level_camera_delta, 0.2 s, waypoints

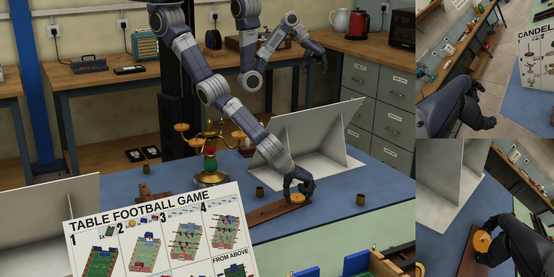R 276 788 1354, 1 100 0, 92 -1 38, 49, tips 15 14 124, 24 78 125, 6 78 125, -10 40 62, -21 39 56. L 438 514 1927, 0 100 0, -96 0 29, 43, tips 15 -7 124, 15 -87 126, 6 -44 74, -10 -40 66, -21 -39 60. Base. Camera 811, -1 39 92, 100 3 0

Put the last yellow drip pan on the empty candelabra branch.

R501500501499500501486t502523496i499488498m500488497r500500497l500500498 L500499500499500500501t500500500i500500500m500500500r500500500l500500500 B500500500
